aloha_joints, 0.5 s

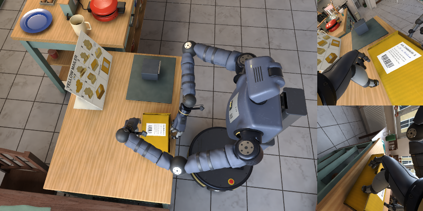R joints 76 28 -101 123 39 -49 1, 406 50 923, 50 3 -86, -16 99 -6, 70, tips 14 5 124, 24 89 125, 7 89 125, -10 40 66, -22 39 59. L joints 62 14 -43 53 82 -91 -57, 607 80 946, -18 -1 -98, -5 100 0, 46, tips 15 -5 125, 15 -89 126, 6 -44 74, -10 -40 66, -21 -39 60. Torso joints 730. Base. Camera 399 551 2304, 8 -42 -90, -99 -12 -3
[1.082, 0.253, -0.747, 0.933, 1.427, -1.586, -0.993, 0.48, 0.015, -0.005, 0.125, 0.015, -0.089, 0.126, 0.006, -0.044, 0.074, -0.010, -0.040, 0.066, -0.021, -0.039, 0.060, 1.322, 0.486, -1.762, 2.148, 0.678, -0.851, 0.017, 0.73, 0.014, 0.005, 0.124, 0.024, 0.089, 0.125, 0.007, 0.089, 0.125, -0.010, 0.040, 0.066, -0.022, 0.039, 0.059, 0.730, 0.000, 0.000, 0.000]

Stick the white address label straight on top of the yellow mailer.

[0.995, 0.303, -0.744, 1.086, 1.415, -1.564, -0.934, 0.49, 0.015, -0.005, 0.125, 0.015, -0.089, 0.126, 0.006, -0.043, 0.074, -0.010, -0.040, 0.066, -0.021, -0.039, 0.059, 1.321, 0.486, -1.762, 2.148, 0.678, -0.851, 0.017, 0.73, 0.015, 0.004, 0.124, 0.024, 0.089, 0.125, 0.007, 0.089, 0.126, -0.010, 0.040, 0.066, -0.021, 0.039, 0.059, 0.730, 0.000, 0.000, 0.000]
